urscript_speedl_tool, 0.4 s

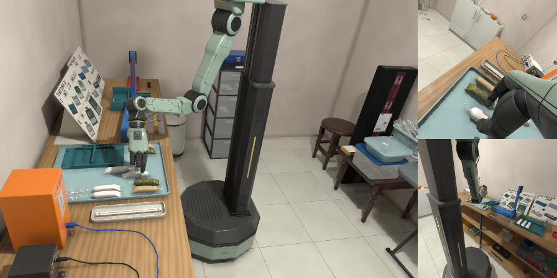R -214 781 1089, -1 100 -1, 21 0 -98, 16, tips 19 31 149, 20 81 150, 8 53 90, -13 48 80. Base. Camera 836, 5 50 87, 100 -9 0

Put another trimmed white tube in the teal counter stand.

speedl(in_tool([-0.002, 0.002, 0.067, 0.00, 0.00, 0.03]), a=5)
rq_move(219)
set_thumb([0.000, 0.000, 0.000])
set_index([0.000, 0.000, 0.000])
set_middle([0.000, 0.000, 0.000])
set_ring([0.000, 0.000, 0.000])
set_base([0.000, 0.000, 0.000])
